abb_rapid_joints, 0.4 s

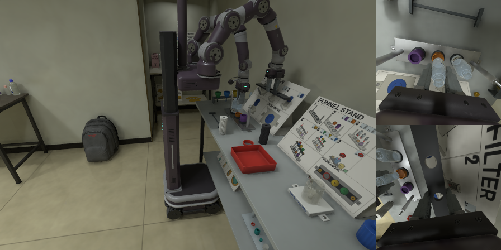R joints -8 31 22 90 0 36 98, 478 -132 213, 0 0 -100, 100 1 0, 38. L joints -48 32 35 94 -1 19 48, 305 -84 129, 0 1 -100, 1 100 1, 32. Torso joints 830. Base. Camera -199 -1138 533, 14 88 -46, 99 -15 0
T_ROB_R: MoveAbsJ [-8.0,31.2,22.5,89.9,-0.3,36.3,97.7], vmax, fine, tool0;
T_ROB_R: g_MoveTo 37.8;
T_ROB_L: MoveAbsJ [-48.2,32.2,34.8,93.9,-0.5,19.3,48.1], vmax, fine, tool0;
T_ROB_L: g_MoveTo 32.4;
Set_torso [830.0];
Set_base [0.0,0.0,0.0];

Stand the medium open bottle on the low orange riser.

T_ROB_R: MoveAbsJ [-8.0,31.2,22.5,90.0,-0.3,36.3,97.7], vmax, fine, tool0;
T_ROB_R: g_MoveTo 28.7;
T_ROB_L: MoveAbsJ [-48.6,35.2,36.0,92.2,-0.2,16.4,48.1], vmax, fine, tool0;
T_ROB_L: g_MoveTo 24.0;
Set_base [0.1,0.3,0.0];
